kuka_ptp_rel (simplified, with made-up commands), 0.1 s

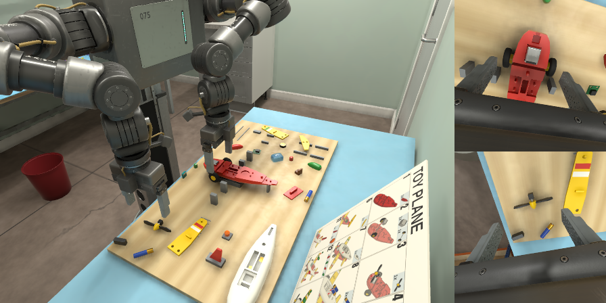R joints 107 52 -124 124 -67 -2 -127, 418 -354 896, 0 0 -100, 97 25 0, 91. L joints 99 -17 -114 89 -63 9 -152, 415 -96 877, -1 -1 -100, -19 98 0, 97. Torso joints 730. Camera 883 -587 1364, -55 62 -56, 77 64 -4

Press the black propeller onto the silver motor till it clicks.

R: PTP_REL {A1 -1.57, A2 -1.16, A3 -0.10, A4 -0.80, A5 0.52, A6 -1.33, A7 0.35}
L: PTP_REL {A1 0.88, A2 2.28, A3 0.53, A4 2.17, A5 -0.37, A6 -0.03, A7 0.79}
L: GRIP(56.6)
